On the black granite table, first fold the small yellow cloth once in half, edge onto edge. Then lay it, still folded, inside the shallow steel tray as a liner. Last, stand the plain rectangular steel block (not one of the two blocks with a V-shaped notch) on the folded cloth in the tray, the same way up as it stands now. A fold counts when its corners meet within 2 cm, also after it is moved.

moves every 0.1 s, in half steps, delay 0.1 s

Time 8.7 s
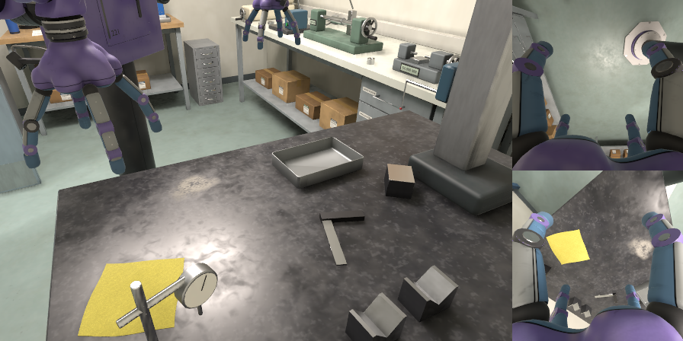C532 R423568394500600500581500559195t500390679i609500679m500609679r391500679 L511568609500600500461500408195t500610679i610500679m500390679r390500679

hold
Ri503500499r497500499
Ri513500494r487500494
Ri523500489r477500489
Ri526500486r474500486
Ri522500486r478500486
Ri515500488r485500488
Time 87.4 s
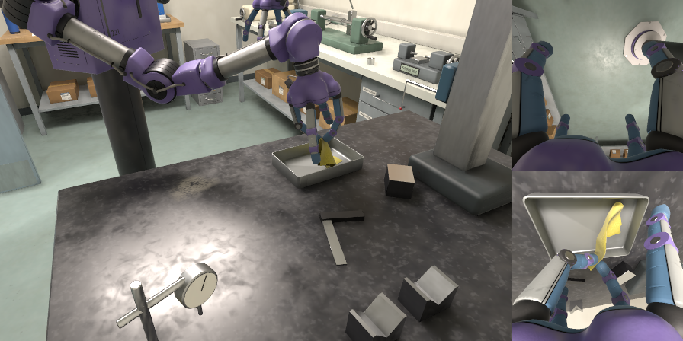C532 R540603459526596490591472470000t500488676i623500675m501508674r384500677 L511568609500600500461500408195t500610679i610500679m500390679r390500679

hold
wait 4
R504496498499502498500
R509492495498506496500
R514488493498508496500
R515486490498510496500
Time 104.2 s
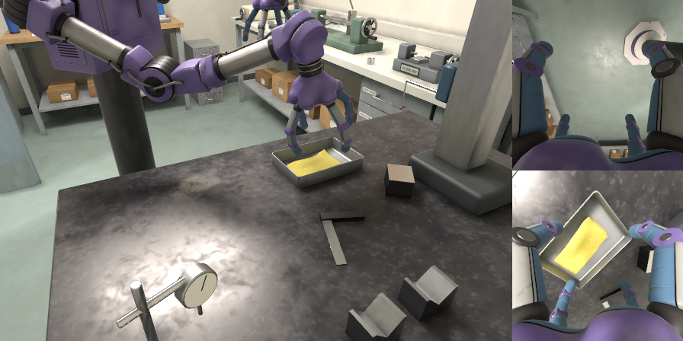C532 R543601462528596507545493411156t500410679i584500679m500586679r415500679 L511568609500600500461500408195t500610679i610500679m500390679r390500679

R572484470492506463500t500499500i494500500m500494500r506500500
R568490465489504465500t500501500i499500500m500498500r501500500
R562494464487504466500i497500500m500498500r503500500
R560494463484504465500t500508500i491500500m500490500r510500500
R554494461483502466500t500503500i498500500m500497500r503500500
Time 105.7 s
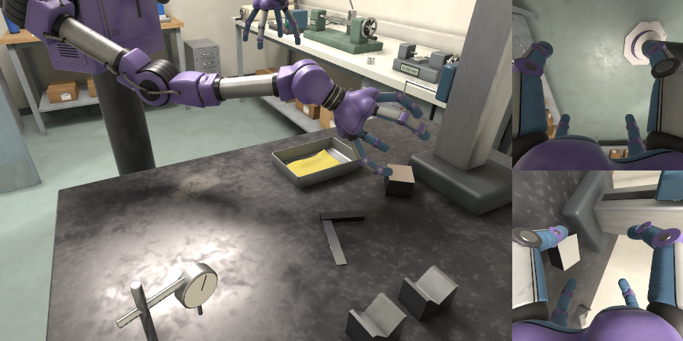C532 R583595437585549479516439422144t500418679i582500679m500582679r419500679 L511568609500600500461500408195t500610679i610500679m500390679r390500679

hold
hold
R509510500499502498500
R514520497498502496500
R516530496497500495500
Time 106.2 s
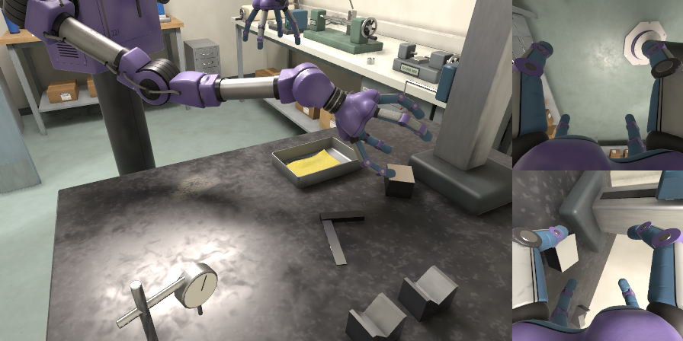C532 R584596436585548478515438423144t500418679i582500679m500582679r419500679 L511568609500600500461500408195t500610679i610500679m500390679r390500679

R513534495497500495500
R510534497
R504528500
R502522499
R502516499499500498500
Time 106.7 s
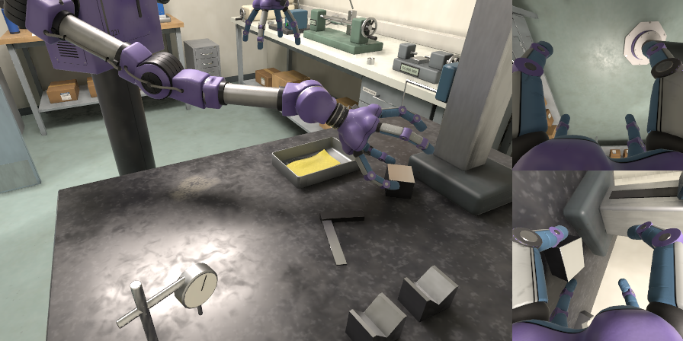C532 R587605436586545477513437424144t500418679i582500679m500582679r419500679 L511568609500600500461500408195t500610679i610500679m500390679r390500679

hold
hold
hold
hold
R500502500t500508500i494500500m500495500r506500500
R498502501t500514500i488500500m500488500r512500500
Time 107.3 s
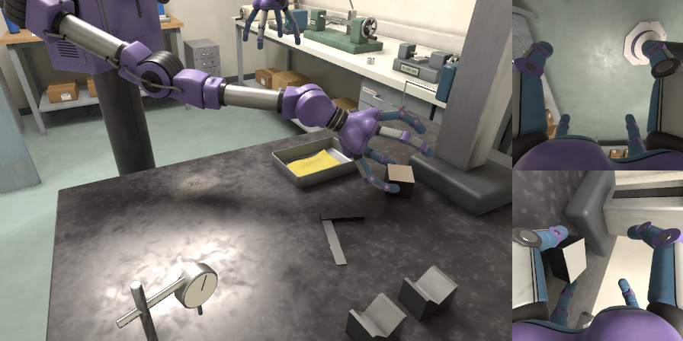C532 R587606435587544477512436424144t500418679i582500679m500582679r419500679 L511568609500600500461500408195t500610679i610500679m500390679r390500679

R498502501i488500500r512500500
R498502501501500502500i488500500m500488500r512500500
R500502500t500503500i495500500m500495500r505500500
R500502500t500504500i495500500m500495500r499500500
Rt500505500i496500500m500496500
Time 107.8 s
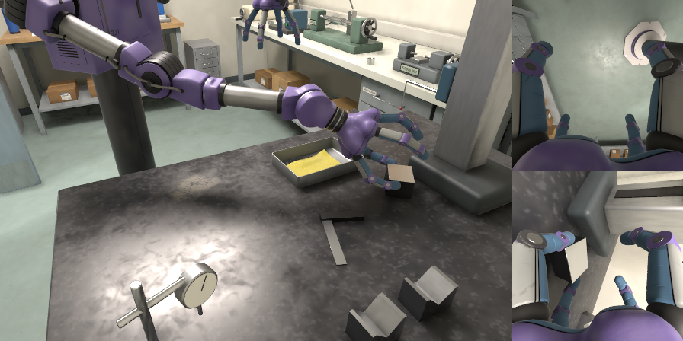C532 R587607435586545477513437424116t500432679i568500679m500568679r431501679 L511568609500600500460500408195t500610679i610500679m500390679r390500679

R498502501t500511498i483500497m500483497r518499497
Rt500522495i467500492m500467492r537499492
R500500500t500527492i462500488m500461487r545499487
Rt500519495i481500495m500481494r534496492
Rt500509498i505500502m500505502r523490495
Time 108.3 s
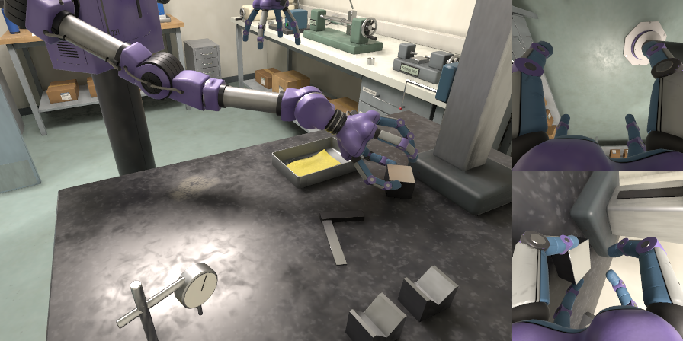C532 R586608436586545478513437423071t500441678i533500670m500532670r435508678 L511568609500600500460500408195t500610679i610500679m500390679r390500679

Rt500501500i521500508m500522508r514487498
Rt500499500i522500506m500523507r510488498
R502492504t500499500i518500504m500518504r507491499
Rt500499500i512500502m500512502r506494499
Ri509500501m500508501r505496500 L500500500
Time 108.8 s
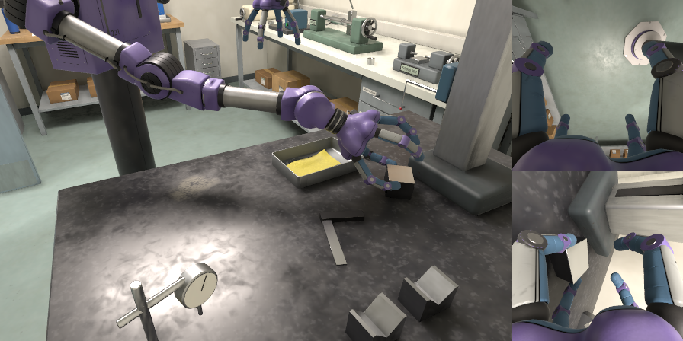C532 R586607435586545477513437424100t500435678i555500678m500555678r432502679 L511568609500600500461500408195t500610679i610500679m500390679r390500679

Rt500499501i506500501m500506501r504497500
Rt500502500i500500499m500499500r510497499
Rt500513498i484500497m500484497r525497496
R500504504t500524494i468500490m500468490r541497489
Rt500529492i463500487m500464487r549497485
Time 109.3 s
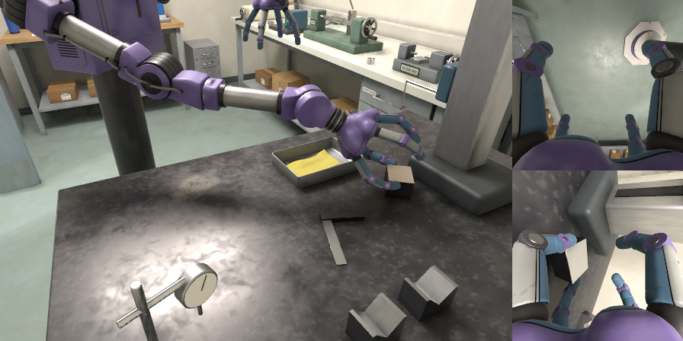C532 R586607435586545477513436424096t500437678i553500677m500552677r432502679 L511568608500600500461500408195t500610679i610500679m500390679r390500679

Ri475500491m500476491r547494485
Rt500528493i486500496m500486496r548489485
Rt500521495i503500504m500503504r539484489
R499490498500500500500t500515497i514500507m500513507r529482493
R496490497499498503500t500509498i521500508m500520508r521482496
